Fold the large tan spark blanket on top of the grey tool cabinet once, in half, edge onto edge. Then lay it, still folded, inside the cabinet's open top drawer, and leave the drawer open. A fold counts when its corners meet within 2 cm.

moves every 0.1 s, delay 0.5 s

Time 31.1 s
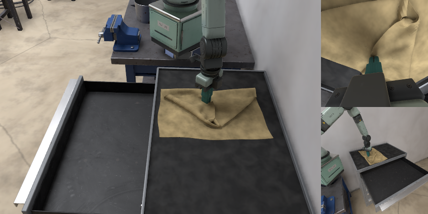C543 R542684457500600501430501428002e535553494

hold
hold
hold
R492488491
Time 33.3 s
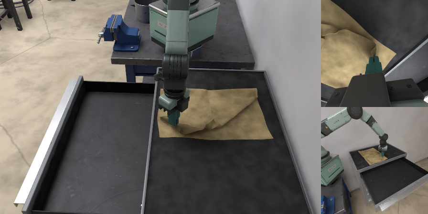C543 R510680423500600501430501428002e515567485

hold
R499501498
R497503495
R495505494
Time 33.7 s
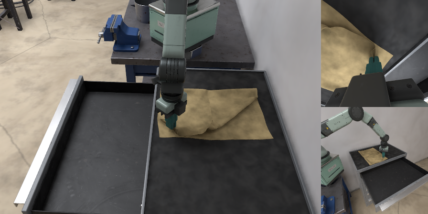C543 R509682422500600500430500428002e514570484

R495506495
R497503497
hold
hold
R499500500500500500540
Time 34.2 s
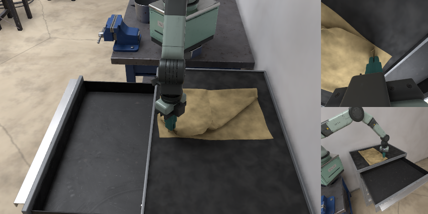C543 R508682421500600500430500428002e514571484

R498500499500500500540
R498500499500500500540
R499500499500500500532
R499500498
R499500498
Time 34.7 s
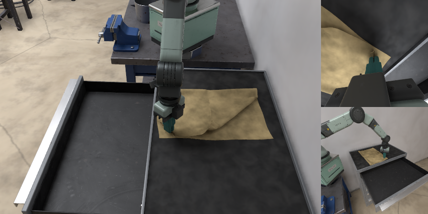C543 R507684420500600500430500428002e513573483

hold
hold
R495500495493500501500
R491499490487500501500
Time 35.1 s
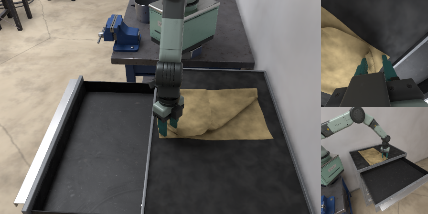C543 R506684419500600500430500428048e512574483

R488498488488500501500
R489498488492500500500
R488499488495500500500
R488499489496500500500
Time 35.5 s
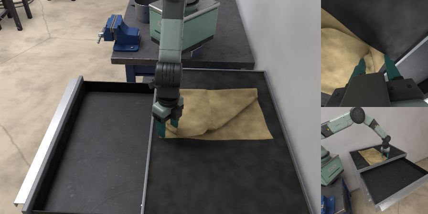C543 R506684419500600500430500428052e512574483

R488499488495500500500
R489499489495500500500
R492499492
R497497496
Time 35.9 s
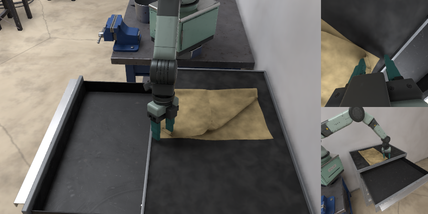C543 R501683414499599484430488429052e510571484

R500486499
R502474502500499501500
R508473507500494501500
R515480513501489501500
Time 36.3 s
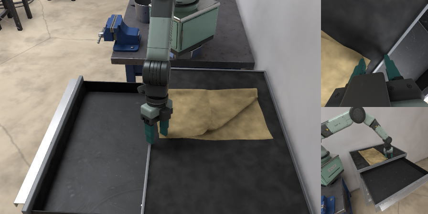C543 R497683409499598478430484430052e506573484

R521489518502484502500
R524494520503481502500
R526496521503480502500
R524496520503481502500
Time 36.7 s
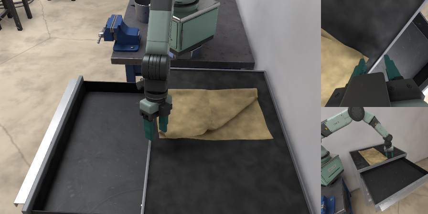C543 R497676409499598478431483429052e506569486

R526496521503480502500
R524497521503481502500
R525497521502481502500
R525497521502481502500
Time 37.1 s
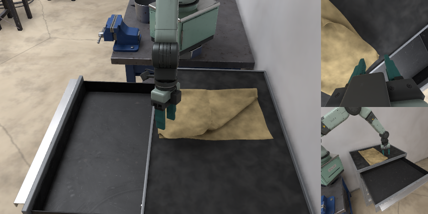C543 R506671416502598481450484415052e508561490

R525497521503480502500
R525498521503481502500
R525499520503481502500
R525501520503481502500
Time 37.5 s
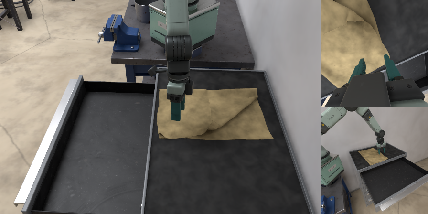C543 R515670424503599484473486405052e510555493

R526503521503480502500
R526503521503481502500
R527504521503480502500
R526505520502481502500
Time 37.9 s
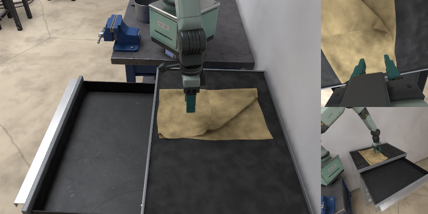C543 R527669434504599489504489401052e513551495

R528506521502481502500
R527506521503481502500
R527507521503480502500
R524506519502482502500
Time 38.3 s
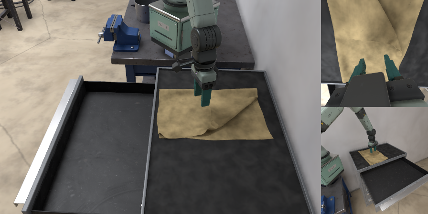C543 R537670443503600494532493405052e517549496

R516504512502488501500
hold
R500500500
hold
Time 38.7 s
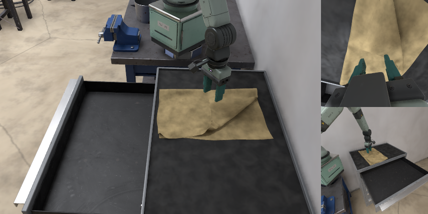C543 R547672451501600497554497416052e523548497

R500503500500500500473
R499517500
R498531501
R498531501
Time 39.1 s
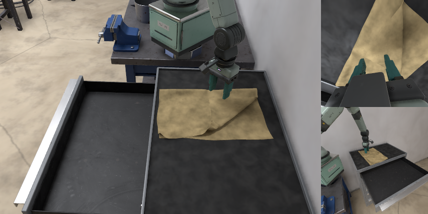C543 R554674456500600500568500427052e526549496

R499520501
R500509500
hold
hold
R500502499500500500490
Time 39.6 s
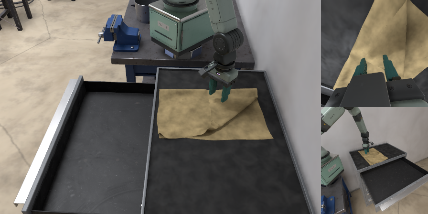C543 R553680456500600500568501427039e528553493

R501502499500500500490
R501502498499500500490
R501502499500500500491
R501502499500500500492
R501502498500500500492
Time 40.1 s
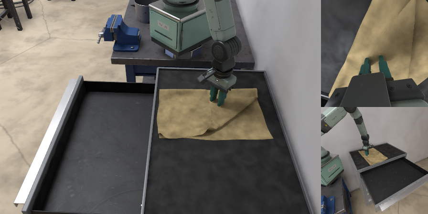C543 R553685456500600500568500427025e529556491

R501502498
R502501498500500500495
R503496497
R504489496
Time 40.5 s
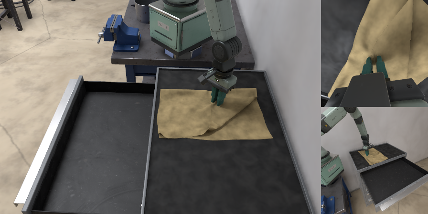C543 R553685456500600500568500427015e529557491

R506480493
R508476491
R506483494
hold
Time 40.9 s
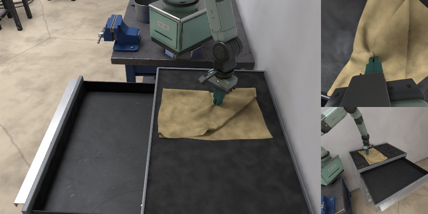C543 R554685455499600500568500427003e529557491

R500500500
hold
R500501500
R497508504
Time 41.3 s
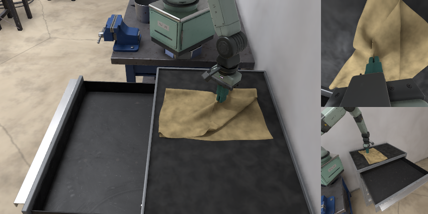C543 R556679453500600500568500427003e529554493

R494515507
R493517508
R494515506
R496513505
R497509504
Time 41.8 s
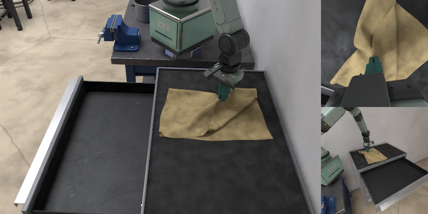C543 R557677452500600500568500427003e529553493

R498505502
hold
hold
R499502501500500500526
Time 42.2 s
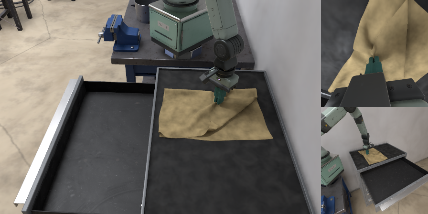C543 R554684455500600500568500427003e529556492

R498502501
R498502502
R498502502
R498502502
R498501502
R498497502
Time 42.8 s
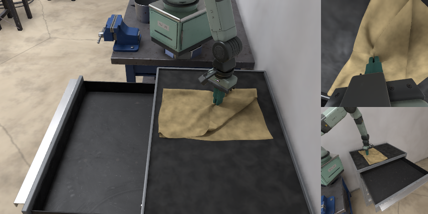C543 R554685456500600500568500427003e529557491

R499490501
R500480500
R500474499
R500481499
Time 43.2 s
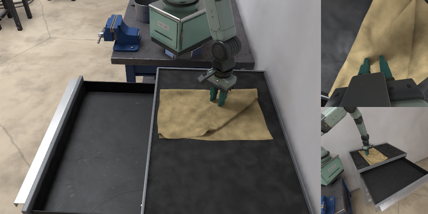C543 R553685456500600500568500427028e529556492

R500492500
hold
R500500500
R500503500500500500492
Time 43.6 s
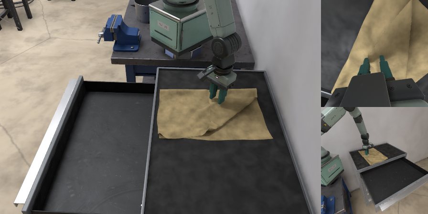C543 R553681457500600500568500427029e528553493

R499514500
R498525500
R499524500
R500516500
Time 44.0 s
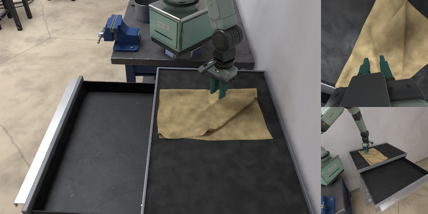C543 R553676456500600500568500427029e526550496

R500507500
hold
hold
hold
